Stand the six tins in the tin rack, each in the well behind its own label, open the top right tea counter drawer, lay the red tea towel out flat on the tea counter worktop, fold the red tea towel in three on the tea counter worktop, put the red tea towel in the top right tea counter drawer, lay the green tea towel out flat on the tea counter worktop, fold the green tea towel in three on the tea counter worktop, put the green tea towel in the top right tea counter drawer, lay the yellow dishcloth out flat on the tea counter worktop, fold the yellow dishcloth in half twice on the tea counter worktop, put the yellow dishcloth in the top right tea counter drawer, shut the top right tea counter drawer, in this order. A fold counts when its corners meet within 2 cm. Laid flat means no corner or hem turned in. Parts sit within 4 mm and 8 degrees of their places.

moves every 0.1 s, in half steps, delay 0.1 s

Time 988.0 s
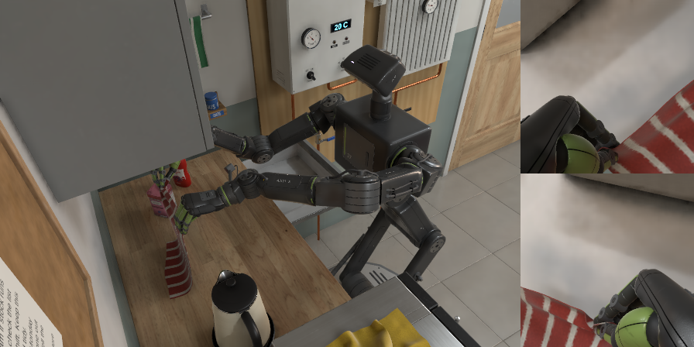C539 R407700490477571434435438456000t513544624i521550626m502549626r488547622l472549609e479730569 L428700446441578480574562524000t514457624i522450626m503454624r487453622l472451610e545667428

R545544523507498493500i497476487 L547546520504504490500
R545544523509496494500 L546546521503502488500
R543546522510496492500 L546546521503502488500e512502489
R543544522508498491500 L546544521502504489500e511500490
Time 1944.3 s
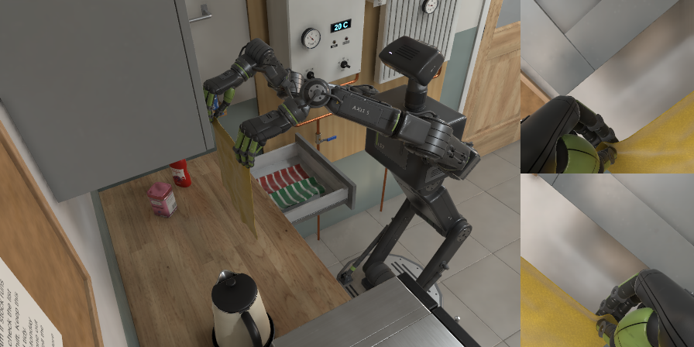C539 R451647497464590476425456450000t517547621i523556625m504554624r487551622l473553610e511665572 L477645445459590485584544533000t515454622i522445625m504447624r488451622l472449609e587644451

hold
hold
hold
hold
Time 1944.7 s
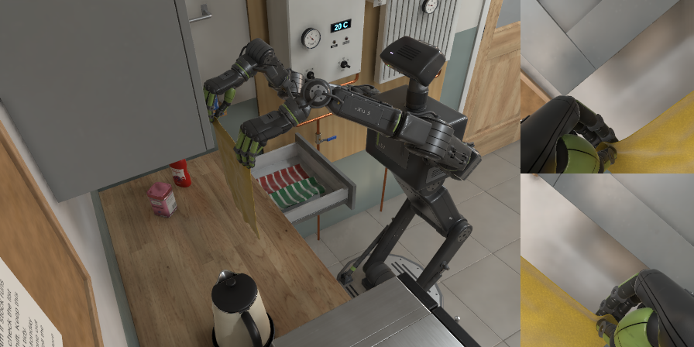C539 R451647497464590476425456450000t517547621i523556625m504554624r487551622l473553610e511665572 L477645445459590485584544533000t515454622i522445625m504447624r488451622l472449609e587644451

hold
hold
hold
hold
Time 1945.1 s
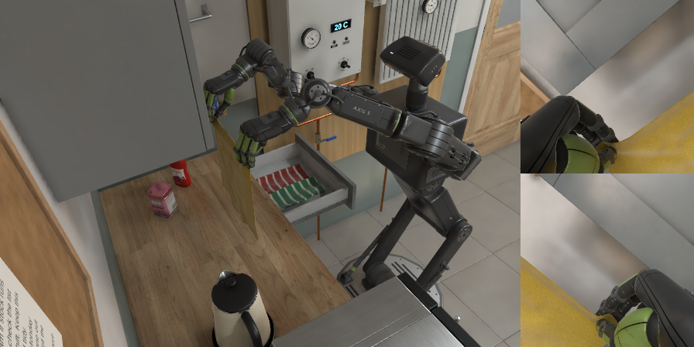C539 R451647497464590476425456450000t517547621i523556625m504554624r487551622l473553610e511665572 L477645445459590485584544533000t515454622i522445625m504447624r488451622l472449609e587644451

hold
hold
hold
hold
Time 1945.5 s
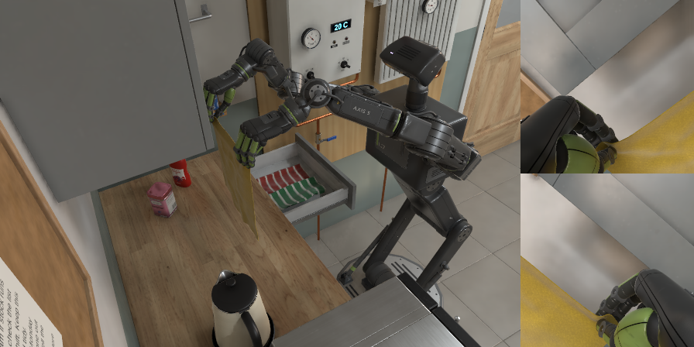C539 R451647497464590476425456450000t517547621i523556625m504554624r487551622l473553610e510665572 L477645445459590485584544533000t515454622i522445625m504447624r488451622l472449609e587644451

hold
hold
hold
hold
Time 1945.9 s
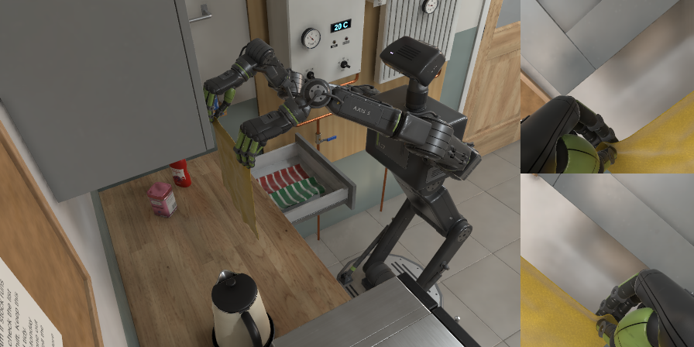C539 R451647497464590476425456450000t517547621i523556625m504554624r487551622l473553610e511665572 L477645445459590485584544533000t515454622i522445625m504447624r488451622l472449609e587644451

hold
hold
R496518510 L496518510
R489540517 L488540516
